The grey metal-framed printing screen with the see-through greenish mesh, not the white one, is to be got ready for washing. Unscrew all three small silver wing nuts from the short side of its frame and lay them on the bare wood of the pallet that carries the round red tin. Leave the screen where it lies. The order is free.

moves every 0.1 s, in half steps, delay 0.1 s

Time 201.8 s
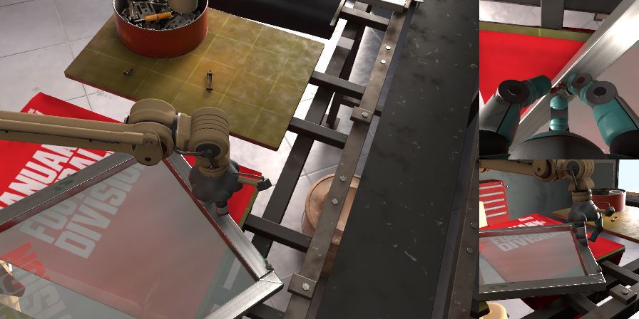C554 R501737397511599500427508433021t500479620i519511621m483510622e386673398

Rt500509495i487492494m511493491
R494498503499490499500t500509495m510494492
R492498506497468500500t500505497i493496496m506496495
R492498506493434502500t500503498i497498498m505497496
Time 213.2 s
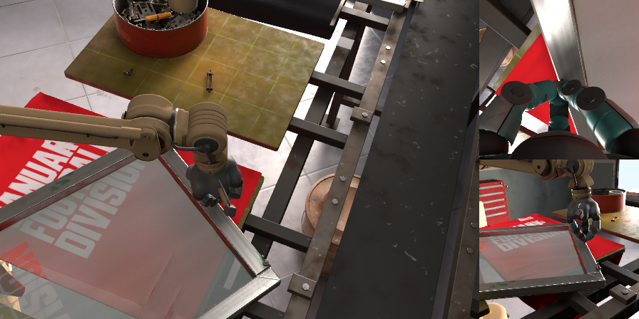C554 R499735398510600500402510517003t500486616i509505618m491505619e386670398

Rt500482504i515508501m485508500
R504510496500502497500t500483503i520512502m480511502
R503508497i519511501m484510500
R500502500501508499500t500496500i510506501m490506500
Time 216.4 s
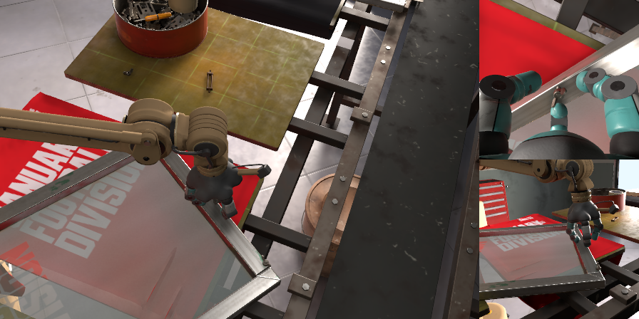C554 R500737397511599500439507421045t500467620i528516619m471517620e386671398

hold
hold
Rt500502500i499499500m502499500
R497498500500498500500t500505500i496497500m505497500
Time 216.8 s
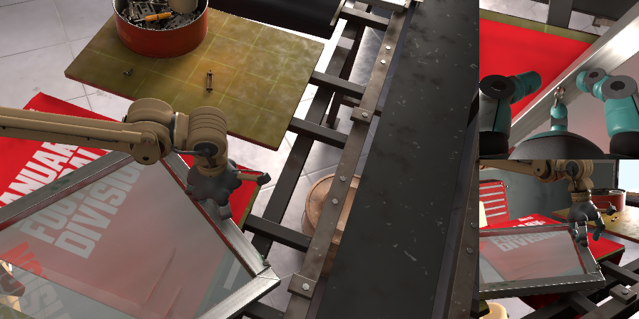C554 R500737397511599500436507424045t500467620i528516619m471517620e386670398

Rt500508500i493496500m508495500
R497498500499496501500t500510500i490494500m510494500
Rt500511500i489494503m510494503
R499498501500498500500t500505500i493496502m507496501
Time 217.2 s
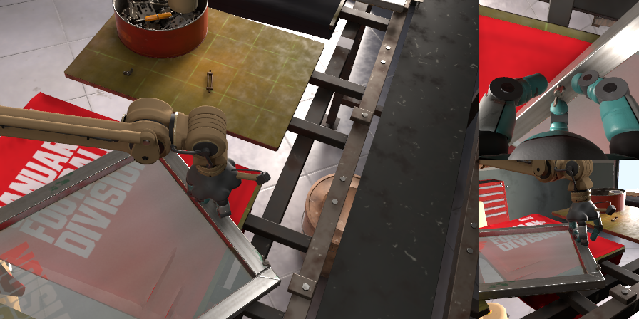C554 R500737397511599499437506422026t500477620i521512622m479512622e386670398

R497496500500498500500t500505500i494497501m506496501
R500500500500496500500t500501499i494497497m505497497
R500500500t500504497i493496494m508495494
R500498500500490500500t500501500i499499500m503498499
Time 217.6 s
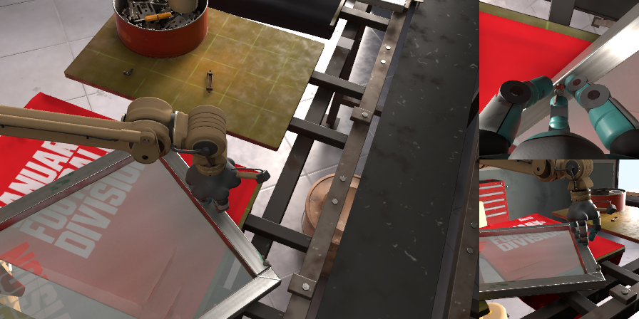C554 R499737397511599500439506421016t500482619i515509622m484510623e386669398

R499496501496454501500i499499501m503498500
R499498501492416500500i500500501
R500500500489396500500i498499499
R500500500489392500500i497498498
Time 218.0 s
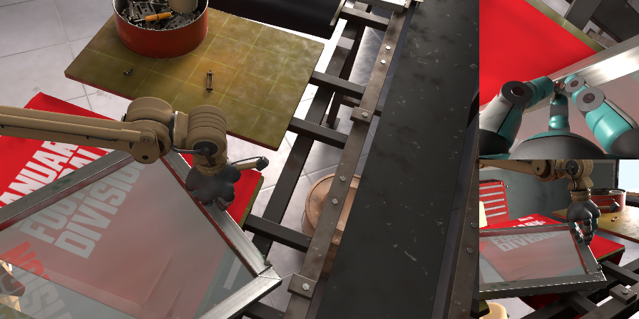C554 R499736397511599500485501401014t500482620i515508623m486508622e386669398

R499498501489392500500i498499498m500500501
R499498501489392500500
R499498501489392500500i501500500
R500498500489392500500i502501500
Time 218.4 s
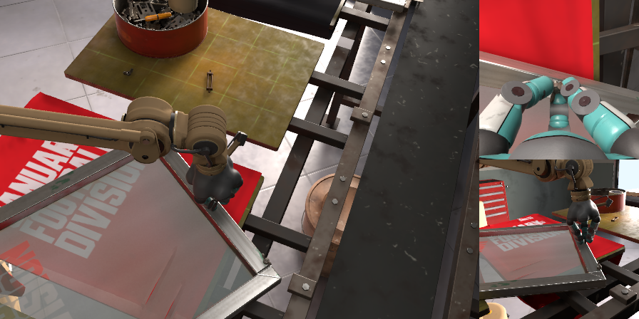C554 R499736398511599500560493421011t500482620i512507621m486508622e386669398

R499498499489392500500i502501500
R499498499489392500500i503502500
R499498499489392500500t500501499
R499500499489392500500i503502500
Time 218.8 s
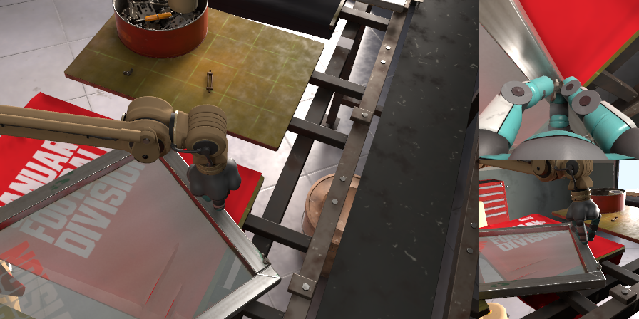C554 R500736398511599500597489478012t500482620i513507622m486508622e386669398

R497500500489392500500
R497500500487392502500i503502501
R499500499487392502500i503502501
R499500499489390500500
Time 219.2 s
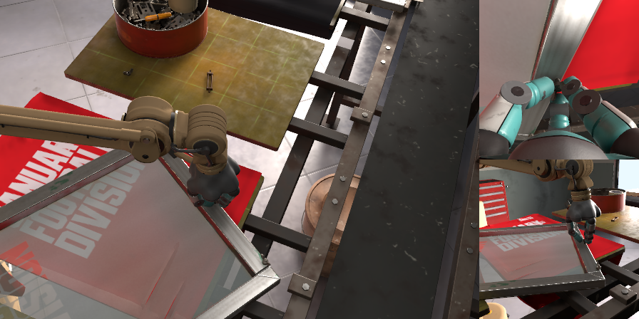C554 R499736398510599500578492563012t500482619i513508622m486508622e386670398

R497500497489390500500i504502501
R497498497489392500500i504502501
R500498497489392500500i504502501m498501501
R500500497489392500500t500500501i504502501
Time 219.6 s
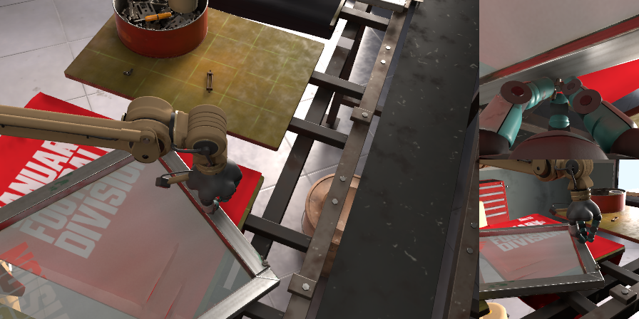C554 R499736398510599500509499600012t500482619i514508622m486508622e386669398

R499500499487392499500i504502501m499501501
R499500499487392499500
R500498500489392500500i504502501
R500500500489392500500i503502501
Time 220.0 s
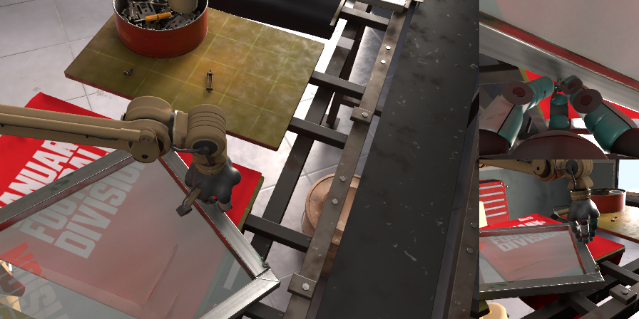C554 R499736398510599500436507576014t500482620i515508623m485509623e386669398

R501500499489392500500
R500498500490398499500i502501500
R501500499494436500500i502501500
R501500499497476500500i502501500
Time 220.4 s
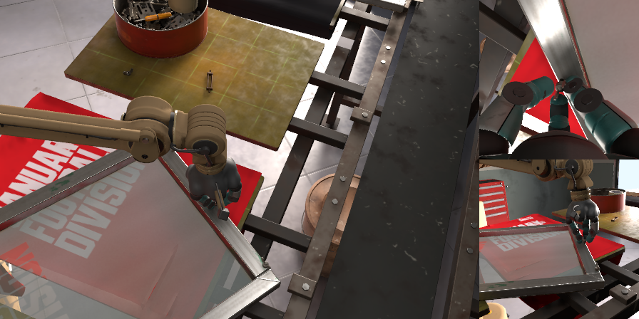C554 R499736397510599500402510520015t500482620i516509623m485509623e385669398

Ri501501500
Ri501501500
Rt500498500
Rt500495499i507504500m494503498
Rt500491500i512507499m491505499
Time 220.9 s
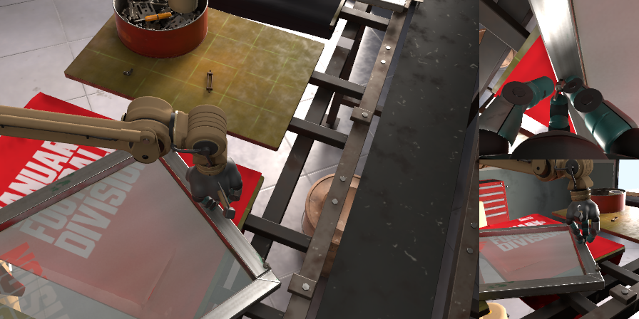C554 R499736397510599500402510518016t500481620i516509623m485509623e386669398

Rt500489500i515508496m488507498
Rt500489500i517510495m488507498
R500498500501500499500i508505498
R501498501501506499500i503502500m495503499
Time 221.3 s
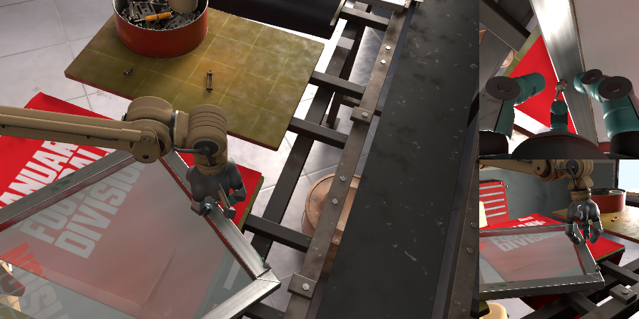C554 R499736397511599500402510518042t500469620i530517619m474515620e386669398

R500500500504544499500
R499500501508584500500i498499500
R499498501511604500500
R500498500511608500500
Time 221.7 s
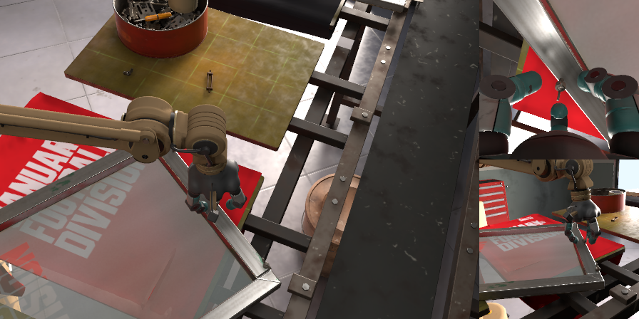C554 R499736398511599500423509563045t500467620i529517620m472516620e385669398

R500500500511610500500
R499500499514610500500
R499498499514610500500
R499498499511610500500
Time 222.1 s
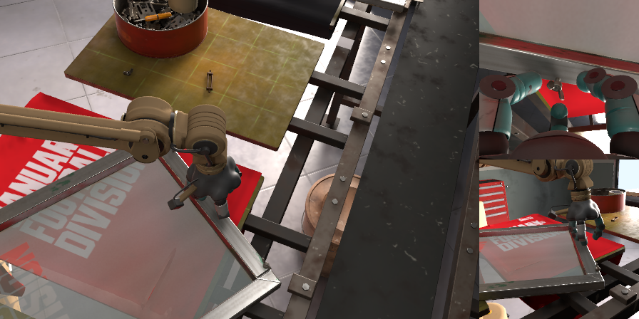C554 R499736397511599500493500600045t500467620i528516619m472516620e385668398

R499500501511608500500
R500500503511608500500
R500498500513608501500
R499498499514608500500
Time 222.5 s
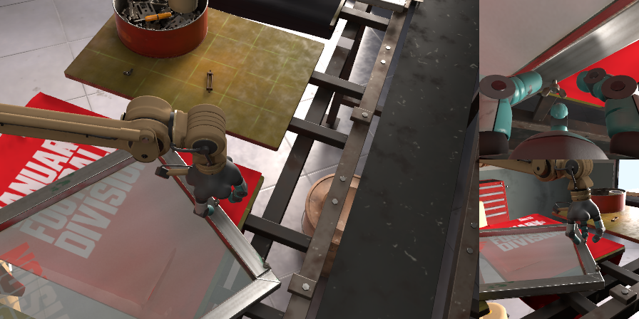C554 R499736398511599500566493575045t500467620i528516619m472516620e385669398

R499500499513610498500
R499498499511610500500
R500498500513608501500
R500500500513608501500
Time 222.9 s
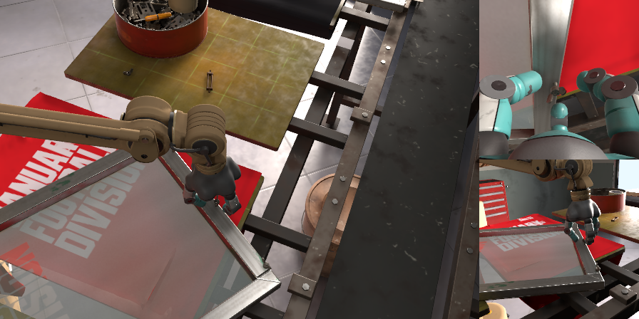C554 R499736398511599500599489503045t500467620i528516619m472516620e385668398

R500500500511608500500
R500498500511610500500
R500498500513610498500
R499500499513608498500
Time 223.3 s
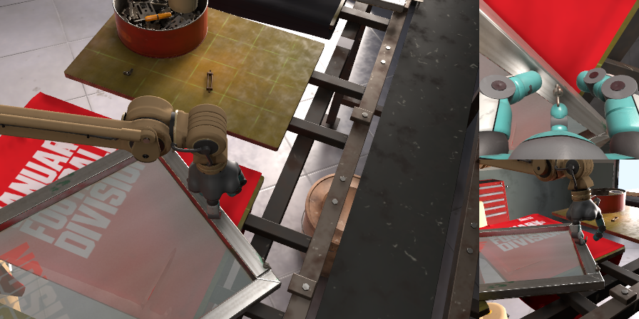C554 R500736398511599500571492430045t500467620i528516619m472516620e385669398

R499500499513608498500
R499498501511608500500
R499498501513610501500
R500498500513610501500
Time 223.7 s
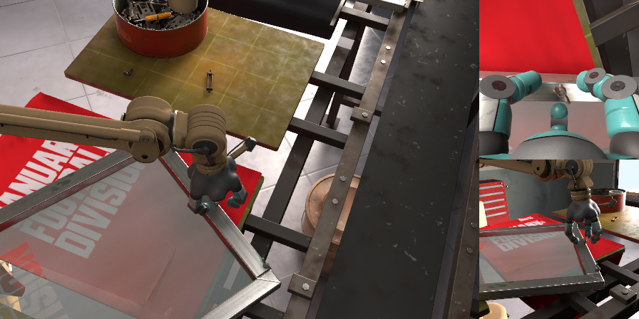C554 R499736398511599500499500400045t500467620i528516619m472516620e385669398

R499500499511610500500
R499500499510600498500
R499498501507564498500
R500498500
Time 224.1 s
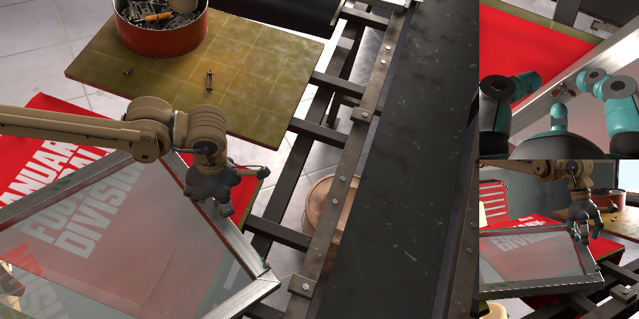C554 R499736398511599500437507423045t500467620i528516619m472516620e385668398

hold
hold
Rt500502500i499499500m502499500
R499498499500498500500t500505500i496497500m505497500
Rt500508500i493496500m507496500
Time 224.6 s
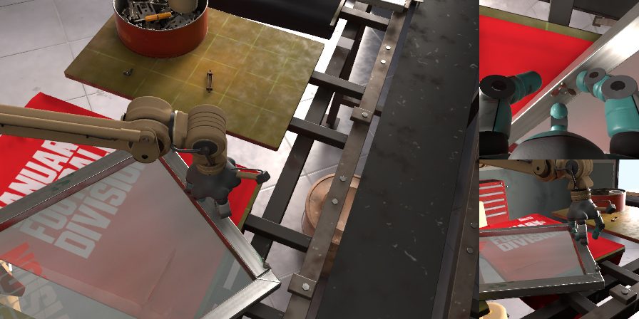C554 R499736398511599500436507423043t500468620i528516619m472516620e385668398

R500500497500498500500t500511500i490494500m509495500
R500500497500498500500t500511500i489494503m511494503
R499500499500498500500t500505500i493496503m506496502
R499498499500496500500t500504499i494497501m506496501
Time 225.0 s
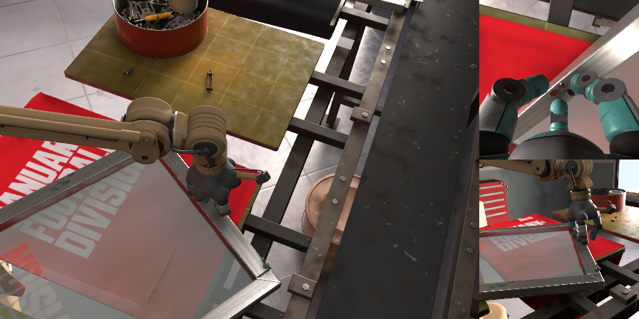C554 R500736397511599500437507422024t500479620i520512623m480512623e385669398

R499498499i494497498m506497498
R500500497499498501500t500504498i491495495m508495496
R499500499499496501500t500506496i489494493m510494493
R500498503497484500500t500503498i494496496m505497497
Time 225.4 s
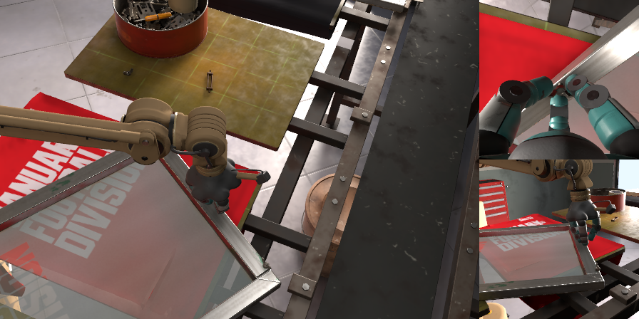C554 R500736397511599500439506421014t500482619i515509622m486508622e386670398

R500498506497466500500
R499496504494436500500t500503498i496497497m506496496
R500496503492410500500i495497497m508495494
R499498501489396500500t500504497i494497496m510494493
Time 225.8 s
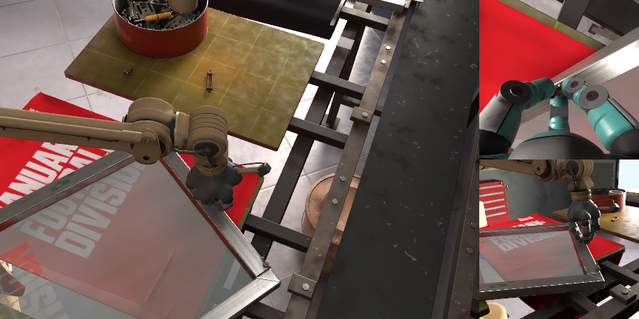C554 R500736397510599500470503405011t500483618i513507621m486508622e386670398

R500498500489394500500t500505498i493496496m511493493
R500496500490394499500t500505498m512493492
R500498500490394499500t500504498
R500498500489396500500i492496495m511494493
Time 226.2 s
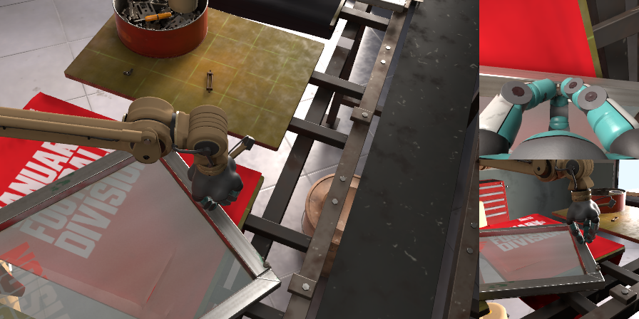C554 R500736397510599500536496407009t500485617i512507620m485508622e386670398

R500498500489396500500t500502498i494496495m510494493
R500498500489394500500t500501499i495497496m509495494
R500496500489394500500
R501496499489396500500
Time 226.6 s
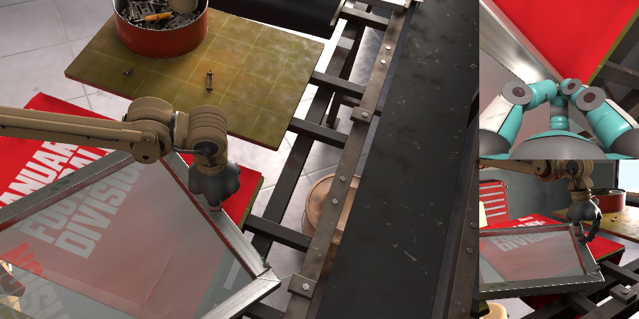C554 R499736397510599500594490468008t500486617i510506619m485508622e386670398

R501498499490394499500t500502499m510494494
R500498500490394499500i495497496m510494493
R500498500489396500500
R501498501489394500500
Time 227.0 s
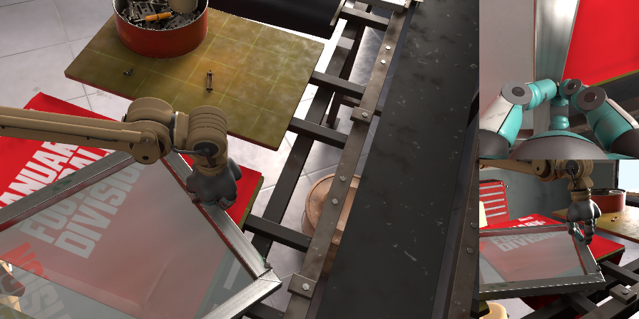C554 R500736397511599500593490535008t500485617i510506619m486508622e386669398

R501498501489394500500m509495494
R499498501489396500500i496498497
R499498501489396500500
R499498501489394500500
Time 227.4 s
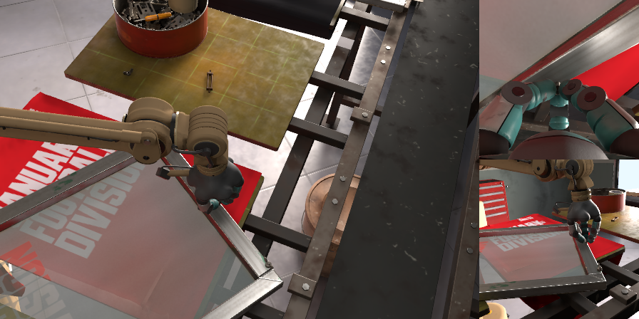C554 R500736397510599500534496594007t500485617i510506619m486508622e386670398

R500498503489394500500
R500498503489394500500
R500498503489394500500
R499498501489396497500i496498498
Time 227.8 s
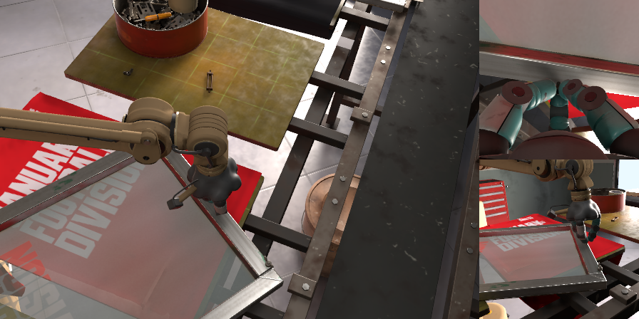C554 R500736397510599500458504591008t500485617i510506619m486508622e386671398

R500498500489396497500
R500498500489394500500
R500498500489402500500
R499500501493438499500t500502499m508495495
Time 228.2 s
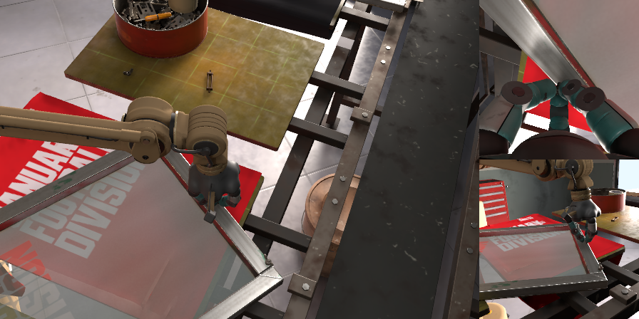C554 R500736397511599500411509544008t500485617i510506619m486508622e386670398

R497498503497476500500
R499498501i497498498
Rt500501499i499499498m507496495
Rt500499500i500500499m505497497
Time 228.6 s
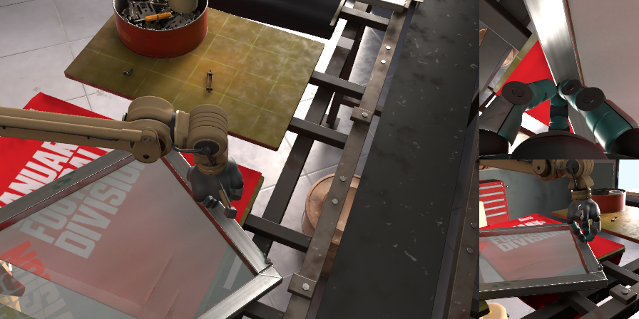C554 R500736397510599500402510517008t500485617i510506619m485509622e386671398

Rt500496501i504502501m502499498
Rt500489502i512507502m492505500
R499500499t500487501i515508500m487507498
R499500499499500499500t500486501i517510500m484509499
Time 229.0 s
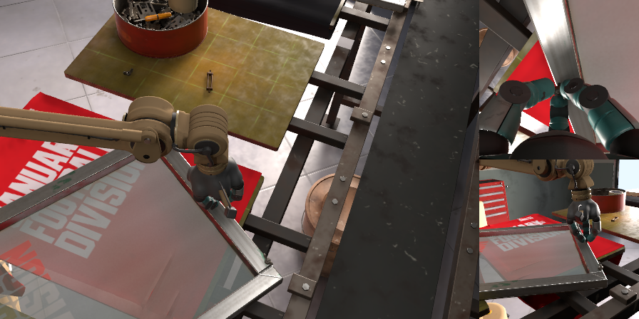C554 R500736397510599500402510517017t500479619i514508620m483510621e386670398

R500500500i512507500m490506498
R500500500501506499500
R500500500504540499500
R499498499508582500500
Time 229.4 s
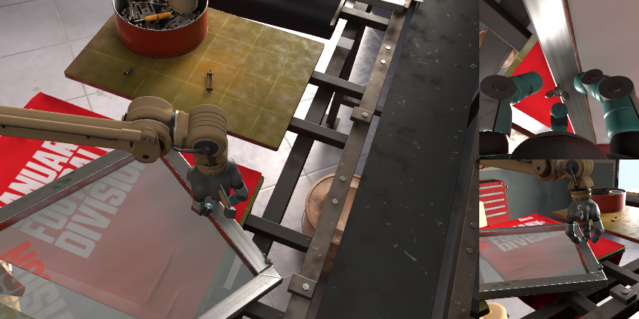C554 R500736397511599500403511522043t500468619i527516619m472516619e386669398

R500498500511604500500
R500500500511608500500
R500500500513608498500
R499498501513608498500
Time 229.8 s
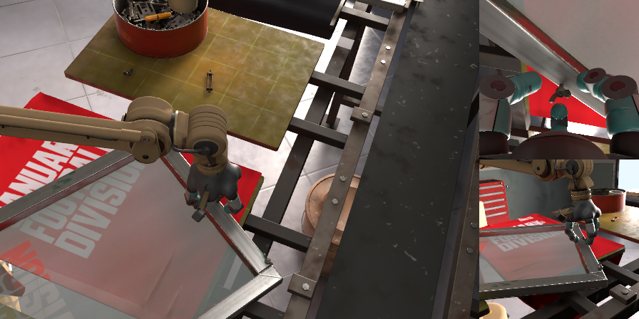C554 R500736397511599499444507583045t500467619i528516620m471516619e386669398

R499498499513610501500
R500498500513610501500
R500500500511608500500
R499500501513608498500
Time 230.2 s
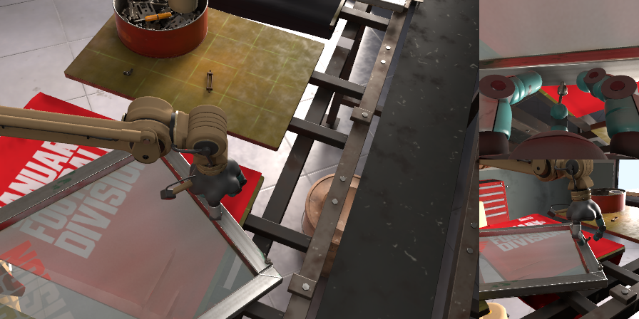C554 R500736397511599500521498598045t500467619i529516620m471517619e386670398

R499498499513608498500
R499498499513610501500
R500498500513610501500
R500500500513608498500
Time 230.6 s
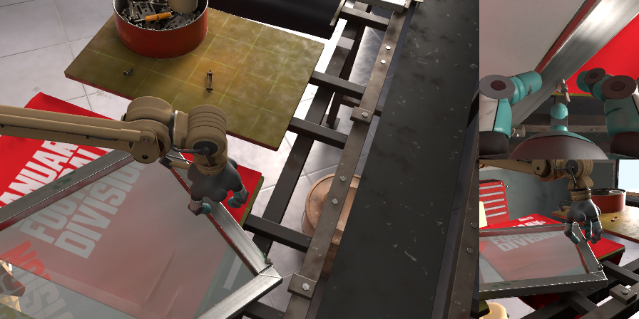C554 R500736397511599500585491552045t500467619i529516620m471517619e386670398

R500500500513608498500
R499498499511608500500
R500498500513608501500
R499500501513610498500
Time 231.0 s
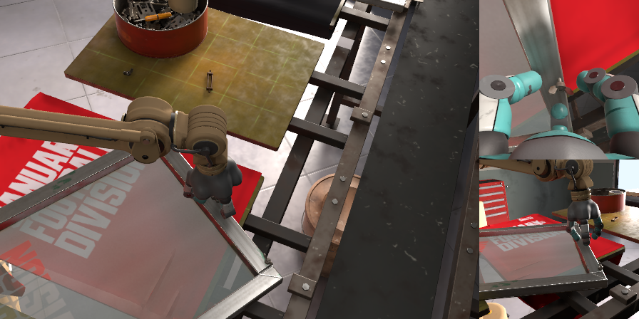C554 R500736397511599499596489475045t500467619i529516620m471517619e386670398

R499500499513610498500
R499498499511608500500
R500498500513608501500
R499500501513608498500
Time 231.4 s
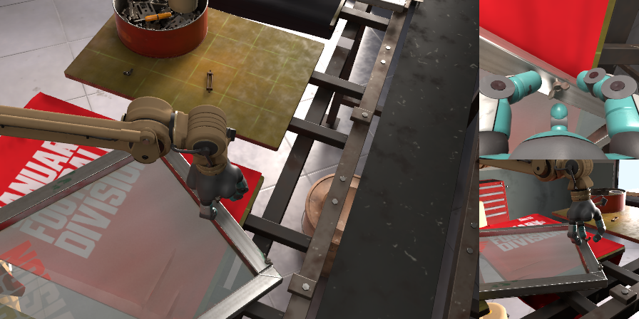C554 R500736397511599500549494413045t500467619i529516620m471517619e386670398

R499500499513610498500
R499498499511610500500
R500498500511608500500
R500500503511602500500
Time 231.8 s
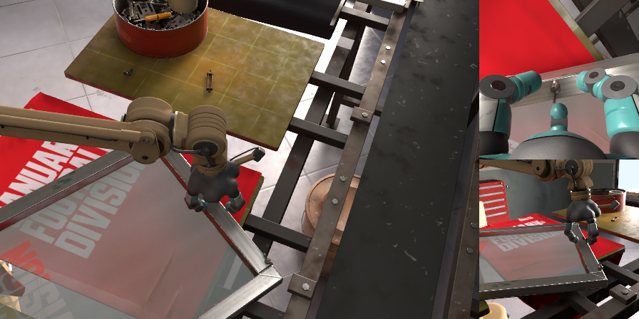C554 R500736397511599500471503404045t500467619i529516620m471517619e386669398

R499498501508570500500
hold
R499498499500504500500
R500500500
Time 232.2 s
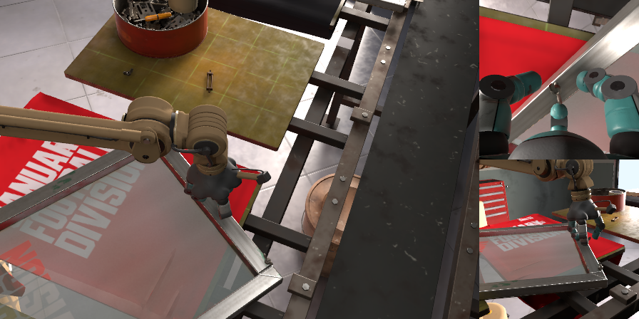C554 R500736397511599500436507424045t500467619i529516620m471517619e386669398

R500500500
Rt500501500i499499500
R500498500500502500500t500504500i496497500m503498500
R499498501500504500500t500508500i493496500m507496500
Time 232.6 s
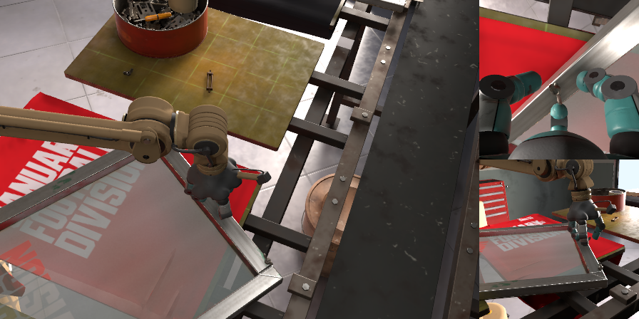C554 R500736397511599500436507424045t500467619i528516620m471517619e386670398

R499500501501504499500t500510500i490494500m509495500
R499500501501504499500t500511500i489494503m510494502
R500498500500504500500t500505500i493496502m509495503
R500498500500504500500i494496501m506497502
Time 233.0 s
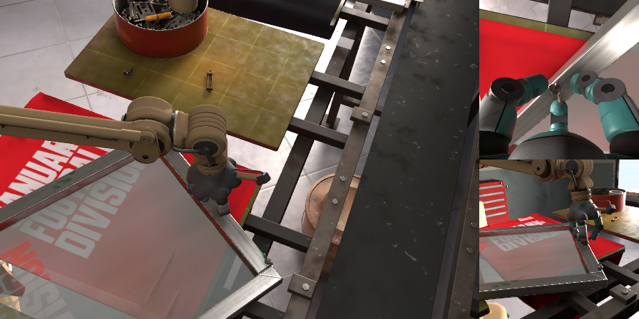C554 R500736398511599500433508426026t500478620i520512623m479512621e386669398

R500498500500504500500t500501499i494497498m506497500
R500498500500504500500t500504498i492495495m506496495
R499500501501504501500t500506497i492496495m508496493
Rt500505498i496498497m505497494
